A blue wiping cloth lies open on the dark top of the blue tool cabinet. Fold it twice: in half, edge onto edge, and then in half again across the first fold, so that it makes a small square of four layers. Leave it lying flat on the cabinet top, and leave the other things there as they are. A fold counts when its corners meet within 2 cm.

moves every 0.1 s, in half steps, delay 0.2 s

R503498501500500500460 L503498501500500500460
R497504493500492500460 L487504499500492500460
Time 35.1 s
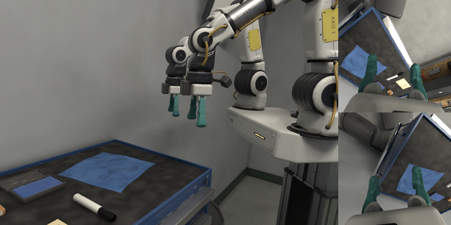C511 R504546462500600500518500402072e565450488 L518539403500600500518500402072e586448407

R487514480500478500460 L461514496500478500460
R474526466500464500500 L429530492500464500500
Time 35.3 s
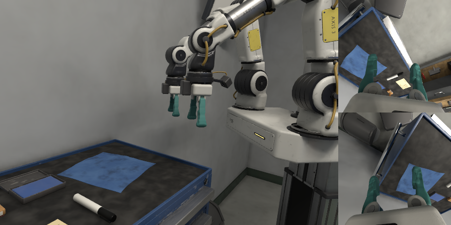C511 R504546462500600500518500402072e565450488 L518539403500600500518500402072e586448407

R465538456500452500500 L406540490501452502460
R463546451498446501468 L394550488501446502476
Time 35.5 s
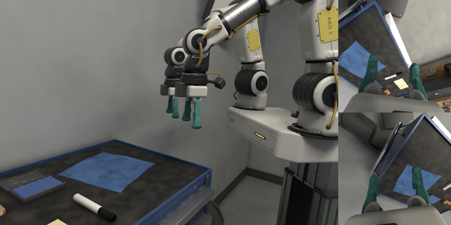C511 R503548460501600500527500404066e562451486 L513541403501600500527500404060e582449407

R465550452498444501500 L396556487499444503500
R470552457499442503500 L400562488499442503500
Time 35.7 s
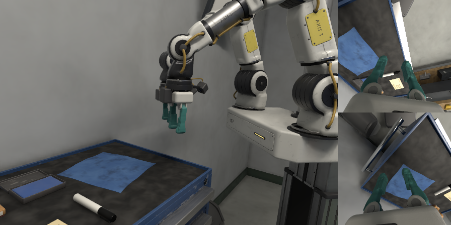C511 R499552455501600500544500410032e557453483 L503545401501600500544500410032e573452407

R474558461499442503500 L406568490499442503500
R477564464499442503500 L413580491499442503500
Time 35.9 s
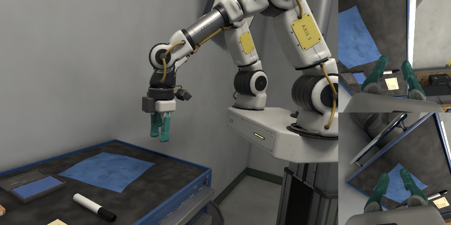C511 R495557450501600500560500420024e551456480 L492551400501600500560499420028e562458407

R480568470498444501500 L424590492499442503500
R486562478498450501500 L442586493499450503500
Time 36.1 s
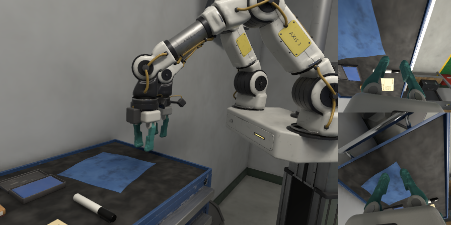C511 R492563447500600500575500434024e546460478 L483559399501600500575499434024e552465407

R492550488498460501500 L463570495500460504500
R499530494499474503500 L482544499500474504500
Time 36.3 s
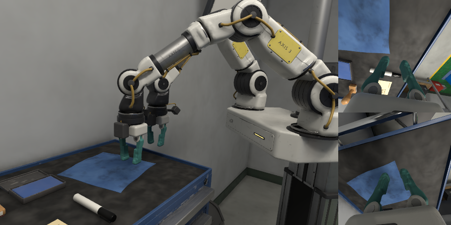C511 R490570444501600500586499449024e541465475 L475568398502600500586499450024e544474407

L496518500
hold
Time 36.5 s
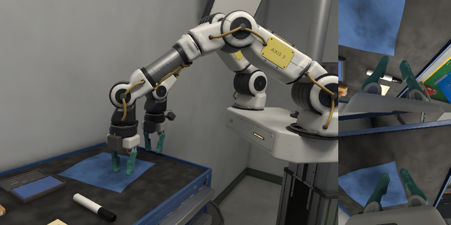C511 R489575443501600500592499461024e537468474 L472575398501600500592499461024e539481408

R503498501
hold
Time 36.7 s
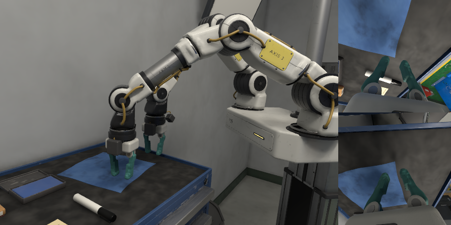C511 R489576442500600500593500463024e537469474 L471576398500600500593500463024e538483408

hold
hold
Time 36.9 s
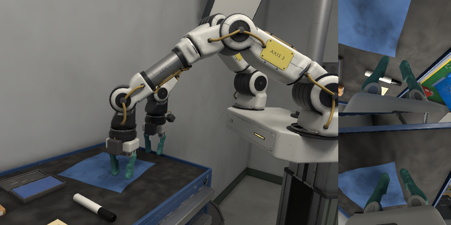C511 R489576442500600500593500463024e537469474 L471576398500600500593500463024e538483408

hold
R503496503 L503496501
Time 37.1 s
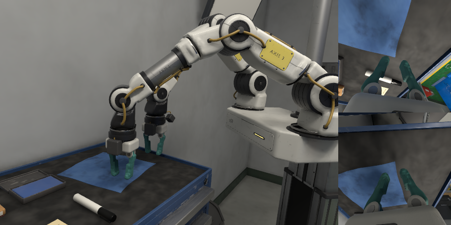C511 R489576442500600500593500463024e536469474 L471576398500600500593500463024e538483408

hold
hold
L503498501
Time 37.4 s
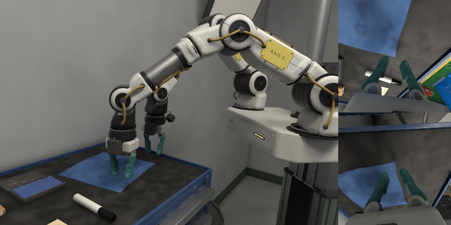C511 R489576443500600500593500463024e537469474 L471576398500600500593500463024e538483408

hold
R502502499 L503502501
R502518499 L503516501
R502534499 L503532501
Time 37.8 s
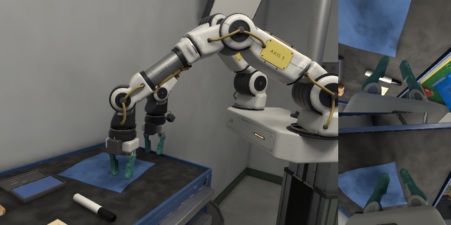C511 R489576443500600500593500463024e537469474 L471576398500600500593500463024e538482408

R502544499 L503544501
R502542499 L503544501
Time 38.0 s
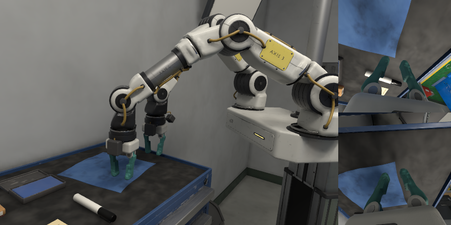C511 R489577442500600500593500463024e536470474 L471577398500600500593500463024e538483408

R500534500 L503534501
R503522501 L503520501
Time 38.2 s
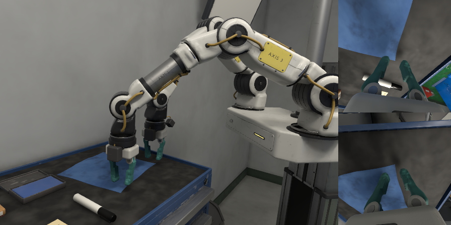C511 R489582442500600500593500463024e534472473 L471581398500600500593500463024e536486408

L503510501
hold
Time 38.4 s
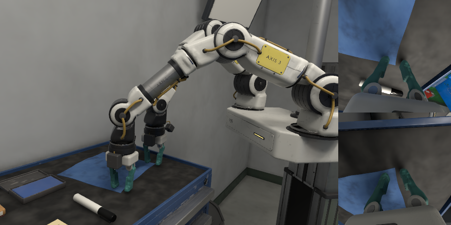C511 R489586442500600500593500463024e533475472 L471585398500600500593500463024e535488408

hold
R503508501501500497492 L503506501499500498492
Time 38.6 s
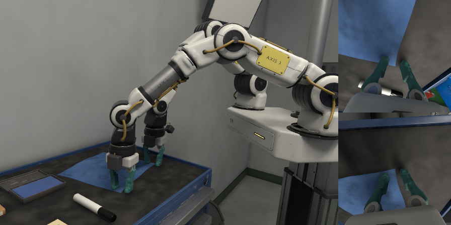C511 R489586442499600500593501463024e532475471 L471586398499600500593501463024e535488408

hold
hold
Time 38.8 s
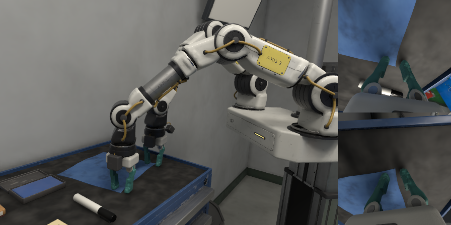C511 R489586442499600500593501463024e532475471 L471586398499600500593501463024e535489407

hold
hold
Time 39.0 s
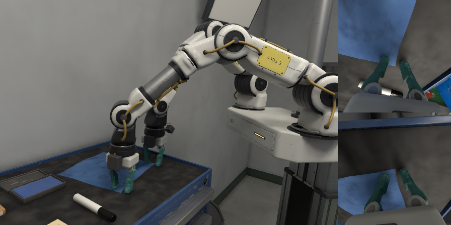C511 R489586442499600500593501463022e532475471 L471586398499600500593501463024e535489408

hold
R504506500499500498493 L504506500499500498493
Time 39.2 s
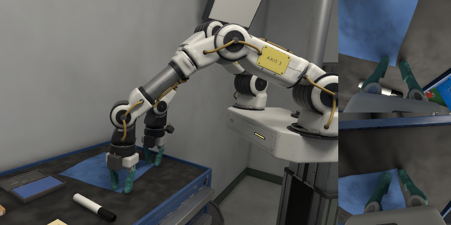C511 R489586442499600501593501463016e532475471 L471586398499600500593501463017e535489408

hold
R503506501499500498495 L504506498499500498495
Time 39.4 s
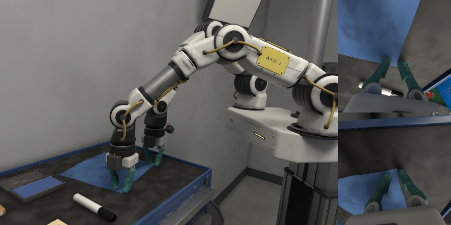C511 R489586442499600500593501463016e532475471 L471586398499600500593501463016e535489408

hold
hold
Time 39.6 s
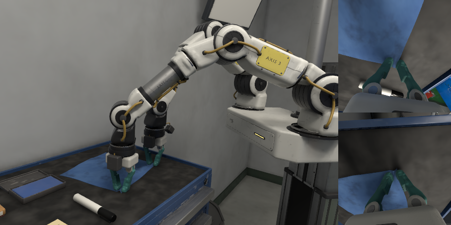C511 R489586442499600500593501463007e532475471 L471586398499600500593501463008e535489408

R503492501 L504492500500500500500
R503472501 L504472500501500502500
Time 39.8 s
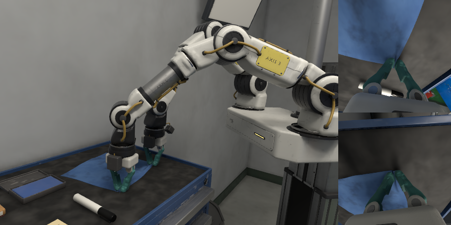C511 R489586442500600500593500463002e532476471 L471586398500600500593500463002e535489408

R503444501 L503444501501500506500
R505424502 L504422500500500509500
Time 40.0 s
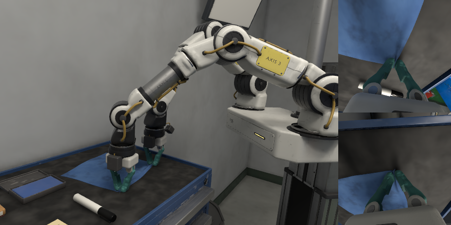C511 R489586442500600500593500463002e532475471 L471586398500600500593500463002e535489408

R505414502 L505412502498500510500
R504412500 L504410500498500510500
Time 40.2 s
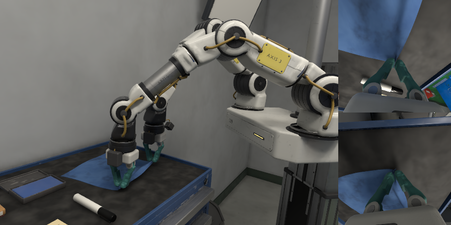C511 R489581442500600500593500463002e534472473 L471582398498600500593502463002e537485408

R502420499 L503422501499500507500
R500434500 L500436500500500504500
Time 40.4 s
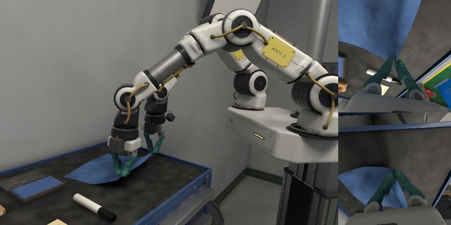C511 R489573442500600500593500463002e538468475 L471573398494600500593505463002e541478408

R501456502 L500458500
L500478500501500502500
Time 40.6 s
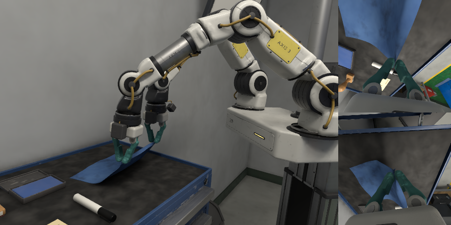C511 R489565442500600500593500463002e541464477 L472565398491600499593508463002e544473409

hold
hold
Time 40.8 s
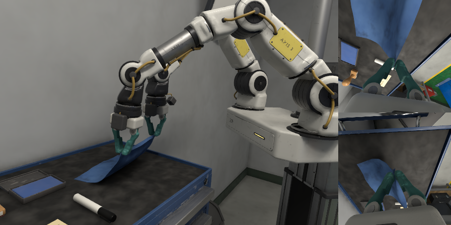C511 R489560442500600500593500463002e543462478 L471560398490600499592509463002e546471409

hold
R503498501
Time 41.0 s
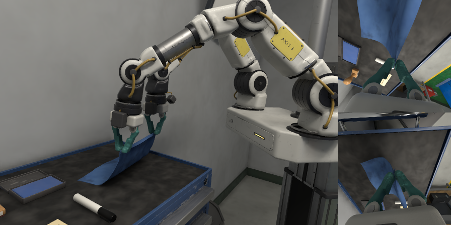C511 R489559442500600500593500463002e543462478 L471559398490599499592509463002e546471409

hold
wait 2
L503498501
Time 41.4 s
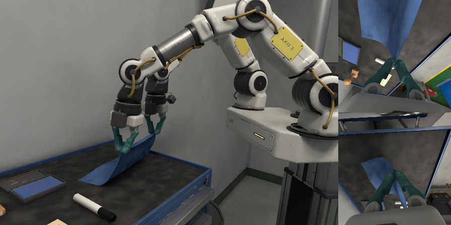C511 R489559442500600500593500463002e543462478 L471559398490599499592509463002e546471409

hold
hold
hold
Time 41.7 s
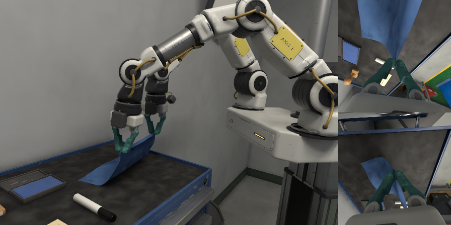C511 R489559442500600500593500463002e543462478 L471559398490599499592509463002e546471409

hold
hold
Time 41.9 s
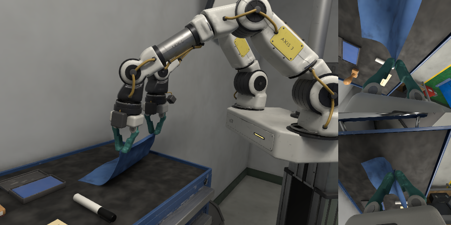C511 R489559442500600500593500463002e543462478 L471559398490599499592509463002e546471409

hold
hold
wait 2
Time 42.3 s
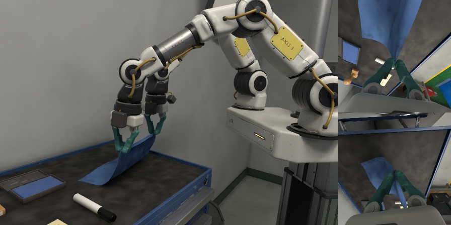C511 R489559442500600500593500463002e543462478 L471559398490599499592509463002e546471409

hold
hold
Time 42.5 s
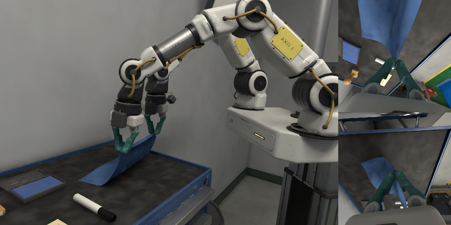C511 R489559442500600500593500463002e543462478 L471559398490599499592509463002e546471409

hold
hold
